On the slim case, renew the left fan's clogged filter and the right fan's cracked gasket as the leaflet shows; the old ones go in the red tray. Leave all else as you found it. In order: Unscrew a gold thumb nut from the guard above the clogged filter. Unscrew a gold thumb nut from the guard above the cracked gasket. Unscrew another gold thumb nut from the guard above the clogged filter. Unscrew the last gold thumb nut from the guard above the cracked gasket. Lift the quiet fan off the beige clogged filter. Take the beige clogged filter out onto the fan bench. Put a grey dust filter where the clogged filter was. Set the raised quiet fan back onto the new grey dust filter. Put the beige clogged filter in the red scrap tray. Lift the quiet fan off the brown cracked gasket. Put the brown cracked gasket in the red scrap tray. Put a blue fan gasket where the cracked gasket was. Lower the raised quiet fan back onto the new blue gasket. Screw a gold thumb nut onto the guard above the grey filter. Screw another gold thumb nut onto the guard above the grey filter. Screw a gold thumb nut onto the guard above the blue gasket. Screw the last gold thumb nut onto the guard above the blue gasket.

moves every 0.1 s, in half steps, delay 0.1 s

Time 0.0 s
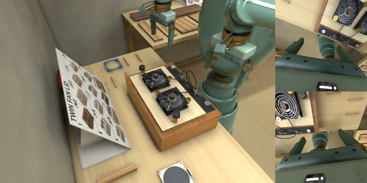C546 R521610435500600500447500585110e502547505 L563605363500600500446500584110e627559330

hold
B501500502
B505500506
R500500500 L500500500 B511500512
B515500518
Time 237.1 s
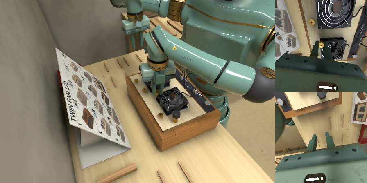C546 R494620439500600500408500460029e471586504 L512629371500600500600500492016e574591336

L500500503500602500500
L500500503500602500500
L500500503500604500500e495516504
L501500504500602500500e498502501
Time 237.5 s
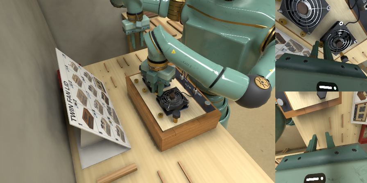C546 R494620439500600500408500460029e471586504 L512629371500600500566500424016e572596337

L501502504500594500500e498504501
L501502504500560500500
hold
hold
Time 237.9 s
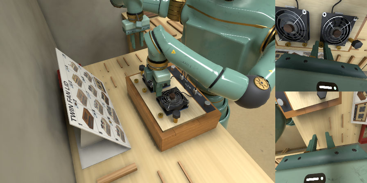C546 R494620439500600500408500460029e471586504 L512629371500600500527500404016e572597337

hold
L501500504500502500515
L501500504500502500512
hold
L500500500
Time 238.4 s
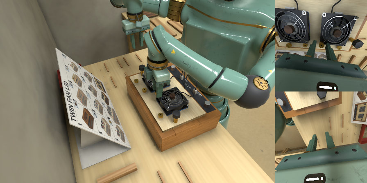C546 R494620439500600500408500461029e471586504 L512629372500600500525500403028e572597338

R502500487500488500500 L500492500
R501504467500464500500 L501476502
R501506443498438501500e487502440 L502466499500478500500
R502508421498414501500e487498418 L502466496502438499500
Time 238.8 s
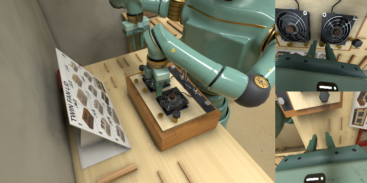C546 R494620434500600500417500444029e469587496 L512626372500600500528500404028e572593338

R502508408500402500500e488508407 L503474492501410502500
R501510404500396500500e494514402 L504486486501400502500
R499508408497396500500e502510411 L503494479500402500500
R497508412497398500500e505512421 L501496477500402500500
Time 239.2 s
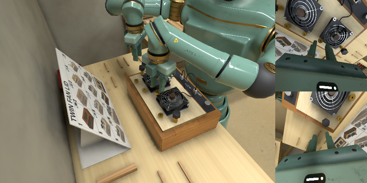C546 R494622414500600501477501403029e468588476 L512622369500600500581500442028e575583336

R495508425498412501500e509516425 L501498477500400500500
R497506445498434501500e507514451 L502502475500402500500
R499502466497458500500e506502473 L502502475500404500500
L503502476500404500500
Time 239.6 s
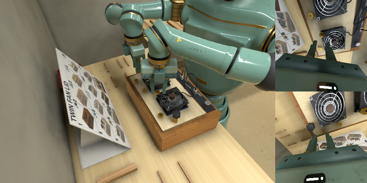C546 R493624399501600501536501407029e469590464 L513622363500600500599500514028e579575335

L503502476500402500500
R500500500498500501500 L502502475500402500500
L500502473500402500500
L503504473500402500500
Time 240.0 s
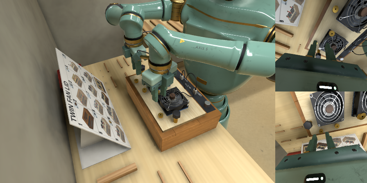C546 R493624398500600500539500408029e469590463 L513623358500600500563500578028e582568335

R501498502 L504504475500402500500
L504502475500402500500
L504502475498408501500
L503502479498420501500
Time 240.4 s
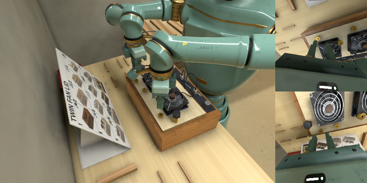C546 R493624398500600500539500408029e469590463 L513624352500600500493500600028e584563337

L502500487500444500500
L500498494500476500500
L502500499
hold
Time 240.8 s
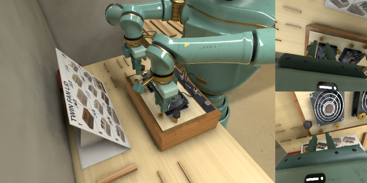C546 R493624398500600500539500408029e469590463 L514624349500600499460501592028e585561337

hold
L501498502
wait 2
R496516501 L501516504
R490534501 L504534507e499510496
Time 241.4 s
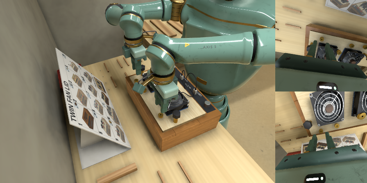C546 R493625398500600500539500408029e469591464 L514626349500600499461501592028e584562337

R492548499 L502546506e496514495
R499552498 L503548503
R502544499 L501540502
R503532500 L501530502
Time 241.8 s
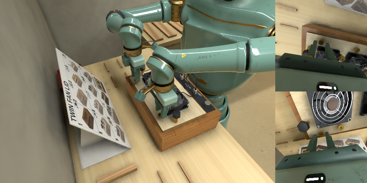C546 R491636398500600500539500408029e469600464 L514636350500600499461501592028e583566336

R501518502 L500516503
hold
hold
R500498500500500500471 L503498500500500500471
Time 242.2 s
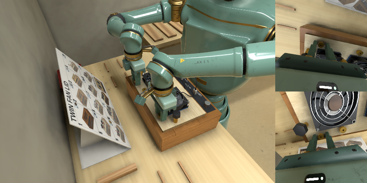C546 R491638398500600500539500408029e469601464 L514638350500600499461501592028e583567335

hold
hold
hold
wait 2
R501482502 L498486501
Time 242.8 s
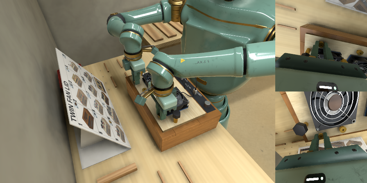C546 R491638398500600500539500408017e469601464 L514638350500600499461501592016e583567335

R500464503 L500468503
R501448502 L503450503
R503442500500494500500 L508442503500494500500
R503452500500460500500 L526448509500468500500
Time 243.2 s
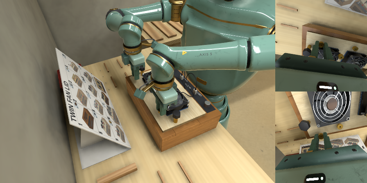C546 R491628398500600500541500409017e469593464 L514628351500600499459501591016e585562337

R501468502500426500500e502480499 L550460517500438500500e543456497
R507480505500410500500e502484499 L572480530500424500500
R511486506500406500500e500488503 L585494540502420499500e563458493
R516494510500408500500e500492503 L583500537502428499500e559470491
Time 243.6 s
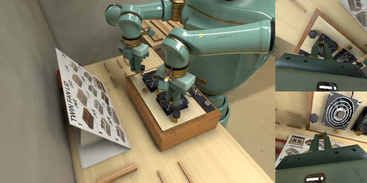C546 R493623399500600500587500451017e469590464 L529623357500600499419500558016e596552336

R519498510500408500500e500494503 L568500528502438499500e548474497
R522500510500408500500e500498503 L543510518502454499500e527488498
R521502508499406498500e500504500 L522520510502466499500e509508489
R519506507499408498500e500508500 L508516503502482499500
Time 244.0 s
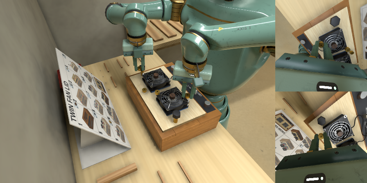C546 R497623401500600500598500519017e469590464 L539626361500600500403500525016e603550335

R514510507500410500500e500508500
R508512506500420500500e500514497
R504512505500434500500
R503508503500462500500
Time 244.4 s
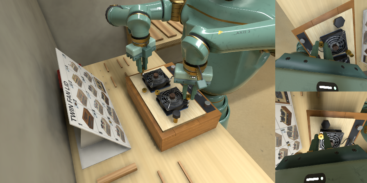C546 R499626402500600500569500572017e469593464 L539626361500600500403500522016e603550334

R501502502500488500500
hold
hold
R500500500500500500500
hold
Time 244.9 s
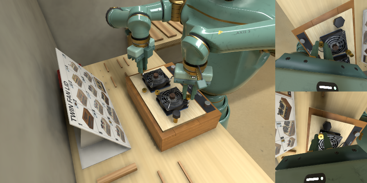C546 R499627402500600500565500576017e469594464 L539626361500600500403500523016e603550334

hold
hold
R503498497 L504500499
R505500496 L505502496
R503506497 L505504496
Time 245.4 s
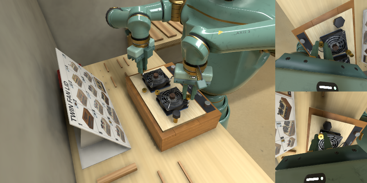C546 R499627401501600500565500576017e469594463 L539627361500600500403500523016e603550334

R502512499 L502508499
R502512499 L500510500
R502512499 L500512497
R500506497 L500508497
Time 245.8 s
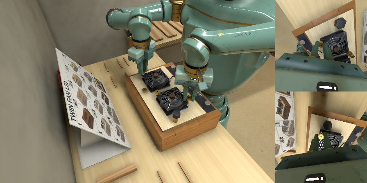C546 R499629401501600500565499576017e469596463 L539628360500600500403500523016e603551333

L500504497498500501500
hold
hold
R500502497500546500500 L500504497500546500500
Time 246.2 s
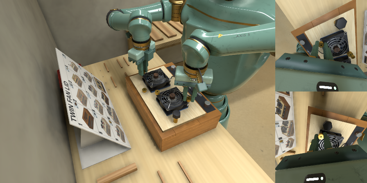C546 R499629401500600500565500576017e469596463 L539629360500600500403500523016e603551333

R500502497500594500500 L500504497500594500500
R499502498500610500500 L502504496500610500500
R499504498500610500500 L502504496500610500500
R499502498500612500500 L502504496500612500500
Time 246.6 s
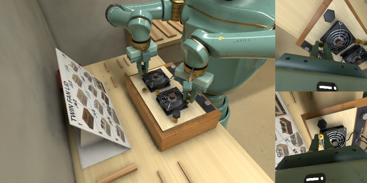C546 R499629401501600500598499520017e469588465 L540629360500600500437500577016e603560328

R499502498500612500500 L502504496500614500500
R499502498501612502500 L503502497500612500500
R499504498501612502500 L503502497500612500500
R499504498500612500500 L503502497500614500500
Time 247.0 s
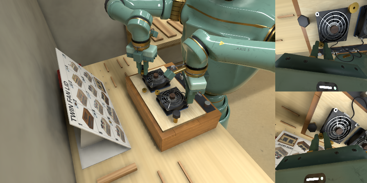C546 R499629401500600500580500440017e470579467 L540629360500600500516500599016e602570324

R497504500500610500500 L500502497500612500500
R497504500500612500500 L500502497500612500500
R500504500500612500500 L502502496500612500500
R500504500500612500500 L503504497500612500500
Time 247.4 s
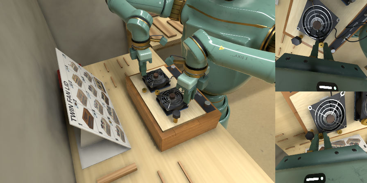C546 R499629401500600499508499400017e472571469 L539629360500600500585500553016e601579321

R500502500502610499500 L503502497500610500500
R500502500502610499500 L503502497500610500500e489550496
R500502500501610502500 L502502496500612500500
R500502500501612502500 L502504496500612500500
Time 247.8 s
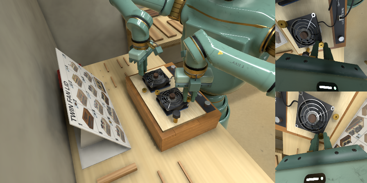C546 R499629401500600499431500428017e476562469 L539629360500600500596500472016e599588321

R500502500502612499500 L502504496500612500500
R500502500502610499500 L502504496500612500500
R502502499501610502500 L502504496500612500500e496520501
R500502497501612502500e520470493 L503502497500612500500e502508499
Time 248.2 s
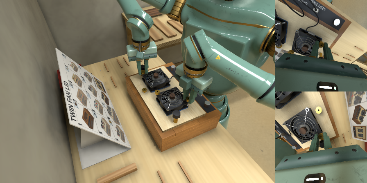C546 R499629401500600500400500504017e481553468 L539629360500600500543500410016e597595321

R500502497502612499500e507490496 L503502497500612500500e503502500
R500502497500612500500e502498499 L503502497500614500500e502502499
R500502497500612500500e499504498 L503504497500612500500e502500499
R500502497500612500500e497506500 L503504497500612500500e500506500
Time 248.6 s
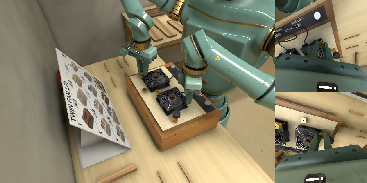C546 R499629401500600500437500578017e482552468 L539629360500600500460500408016e597595321

R500502497500602500500e499502498 L502504496500604500500e500510500
R500502497500562500500 L502504496500564500500
R500502497500522500500 L502504496500522500500
hold
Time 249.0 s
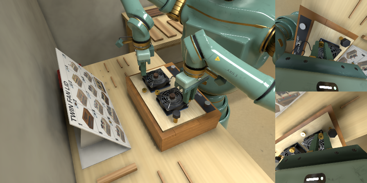C546 R499629401500600500492500600017e482552468 L539629360500600500416500446016e596596321

hold
R502502499500500500515 L502504496500502500515
R500502500500500500507 L502504496500502500511
R500502500
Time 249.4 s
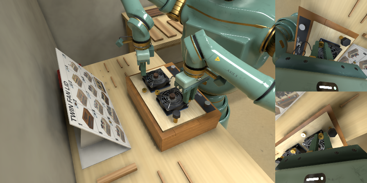C546 R499629401500600500493500600031e482552468 L539629360500600500415500447031e597597321

hold
R501496502 L500498503498492501500
R503484500 L501498502500462500500
R503474500500492500500 L501498502500428500500
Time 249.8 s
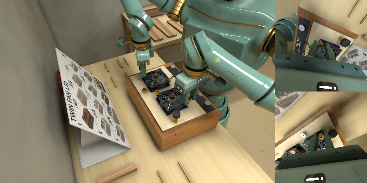C546 R499629401500600500493500600024e483551468 L539629360500600500419500442027e597595321

R501482502500452500500 L501496502500412500500
R501494502500410500500 L503498500500410500500
R500502500500392500500 L502500499500410500500
R500502500500390500500 L500498500500412500500
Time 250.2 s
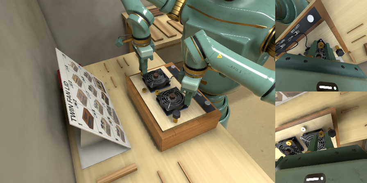C546 R500626401500600500449500586024e479557469 L540629360500600500471500404027e599587321

R500500500500390500500 L500498500500412500500
R498500501500390500500 L501498502500412500500
R498500501500390500500 L501498502500410500500
R501500502500390500500 L500498500500410500500
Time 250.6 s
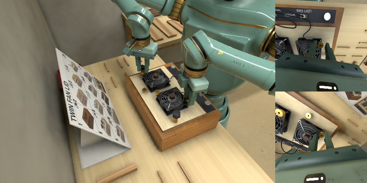C546 R499626401500600500402500519024e474566469 L539629360500600500538500407027e601579321

R501500502500390500500 L500498500500410500500
R500500500498392501500 L503498500500412500500
R500500500498390501500 L501498502500410500500
R503500500500390500500 L501500502500412500500
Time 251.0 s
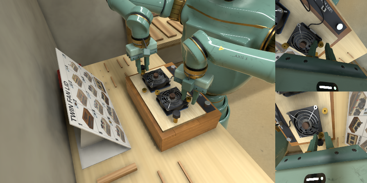C546 R499626401500600500420500439024e471575468 L540629360500600500588500453027e602572323

R501498502501390502500 L501500502500412500500
R501498502501390502500 L500498500500412500500
R503500500500390500500 L498498501500410500500
R503500500500388500500e495548488 L500498503500410500500
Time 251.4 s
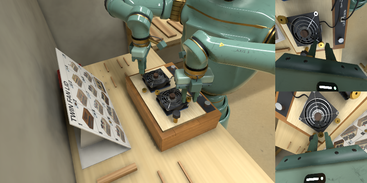C546 R499626401500600500492500400024e470583466 L539629360500600500598500519027e602564326

R500500500500388500500 L501498502500410500500
R500500500500390500500 L500498500500410500500
R500500500498392501500 L500500500500412500500
R500500500500390500500e499518496 L502500499500412500500
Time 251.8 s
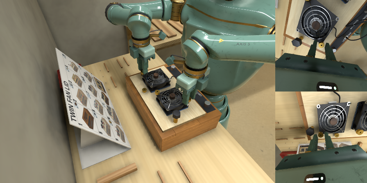C546 R499626401500600500570500429024e469592463 L539629360500600500563500577027e603557330

R501500502500390500500e500500500 L503498500500412500500
R500498500500390500500e498500504 L501498502500410500500
R500498500500390500500e500498503 L501498502500410500500e500476518
R501500502500390500500e498498501 L500498500500412500500e501494504
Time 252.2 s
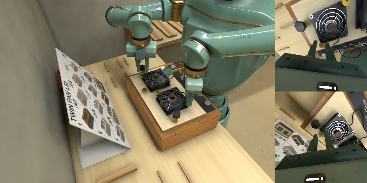C546 R499626401500600500600500505024e469592463 L539629360500600500500500600027e603550334

R500500500500390500500e498502501 L502500499500412500500e502500499
R501500502500398500500e500508500 L503500500500410500500e502502499
R501500502500436500500 L501498502500410500500e500502497
R501504502 L501498502500412500500e500504497
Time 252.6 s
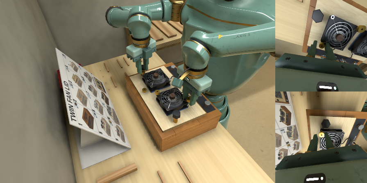C546 R499626401500600500568500573024e469594463 L540629359500600500437500578027e603550334

R500512500 L500500500500410500500e501498502
R498518501500500500500 L500500500500416500500e498496504
R500512503 L500498500498448501500
hold
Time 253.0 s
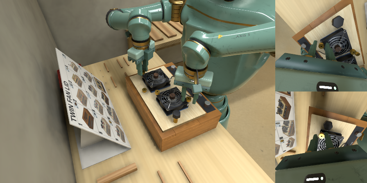C546 R499629401500600500565500576024e469596463 L539629359500600500403500525027e603549335

L501498502500498500500
hold
hold
R500498500500500500476 L501500502500500500472
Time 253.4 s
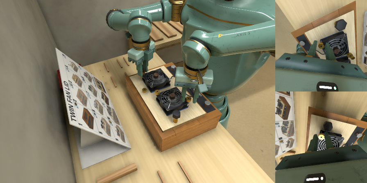C546 R499629401500600500565500576024e469596463 L539629359500600500403500522027e603549335

hold
hold
hold
R499500498498508501500 L503500500500508500500
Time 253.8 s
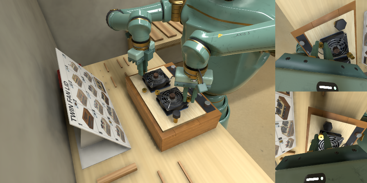C546 R499629401501600500565499576017e469596463 L539629360500600500402500522016e603549335

R499500498498548501500 L503498500500548500500
R499498498500590500500 L503498500500590500500
R499498498500608500500 L504498499500608500500
R499498498500612500500 L506498500500610500500
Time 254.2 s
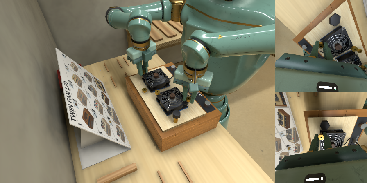C546 R499629401501600500592499540017e469590465 L539629360500600499422500563016e603556330

R499498498501612502500 L506498500500612500500
R499498498501612502500 L506498500500614497500
R497498500500612503500 L506498498499612498500
R497498500500612503500 L506498498499610498500
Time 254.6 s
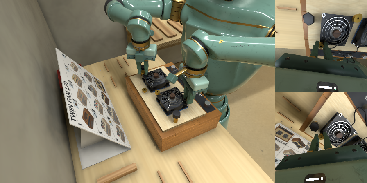C546 R499629401501600500591499458017e470581467 L539629360499600500495500600016e603565325

R497500500501612502500 L507498496499612498500
R497500500501614502500 L507498496499614498500
R497500500501612502500 L507498496499612498500
R497500500501612502500 L506498495499612498500
